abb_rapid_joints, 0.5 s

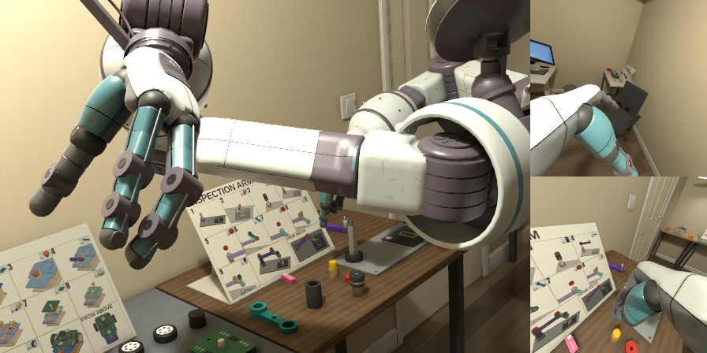R joints 127 26 -110 123 -122 101 -15, 650 -19 164, 31 18 -94, 50 -87 0, 0, tips 21 48 153, 26 66 156, 9 54 92. L joints 126 34 50 119 -97 -62 40, -49 818 583, -8 71 -70, 99 10 0, 119, tips 21 14 152, 30 -130 154, 6 -130 154. Torso joints 437. Base. Camera -489 946 720, 79 -55 -27, -59 -80 -10
T_ROB_R: MoveAbsJ [126.6,25.9,-109.5,122.9,-122.3,100.7,-15.4], vmax, fine, tool0;
T_ROB_R: g_MoveTo 0.0;
T_ROB_R: Set_thumb [20.9,48.3,153.2];
T_ROB_R: Set_index [25.6,65.9,155.5];
T_ROB_R: Set_middle [8.6,54.4,92.1];
T_ROB_L: MoveAbsJ [126.0,33.9,50.5,119.2,-97.3,-62.0,40.2], vmax, fine, tool0;
T_ROB_L: g_MoveTo 119.0;
T_ROB_L: Set_thumb [21.4,13.5,151.9];
T_ROB_L: Set_index [29.9,-129.6,153.6];
T_ROB_L: Set_middle [5.7,-130.1,154.5];
Set_torso [436.6];
Set_base [0.0,0.0,0.0];

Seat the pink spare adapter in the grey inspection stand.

T_ROB_R: MoveAbsJ [122.3,14.0,-112.5,117.4,-121.9,106.6,7.2], vmax, fine, tool0;
T_ROB_R: g_MoveTo 21.8;
T_ROB_R: Set_thumb [20.6,27.4,153.0];
T_ROB_R: Set_index [22.5,88.1,155.2];
T_ROB_R: Set_middle [8.6,54.5,92.6];
T_ROB_L: Set_thumb [21.3,13.5,151.9];
T_ROB_L: Set_index [29.9,-129.5,153.6];
Set_base [-0.1,-0.1,0.0];
